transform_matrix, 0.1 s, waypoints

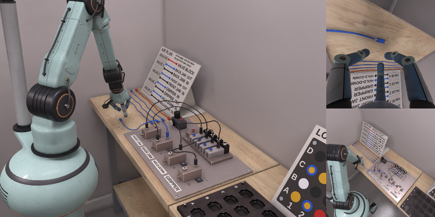R 393 252 62, 31 31 -90, 23 89 39, 34, tips 0 -37 147, 17 9 147, -16 10 147. Camera -279 -1015 755, 53 73 -44, 81 -59 -2
matrix: -0.922 0.225 0.314 0.393 0.324 0.893 0.313 0.252 -0.210 0.391 -0.896 0.062; gripper: 0.034; thumb: 0.000 -0.037 0.147; index: 0.017 0.009 0.147; middle: -0.016 0.010 0.147

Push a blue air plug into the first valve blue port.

matrix: -0.578 0.767 0.277 0.389 0.815 0.531 0.231 0.252 0.030 0.359 -0.933 0.054; gripper: 0.035; middle: -0.015 0.009 0.147
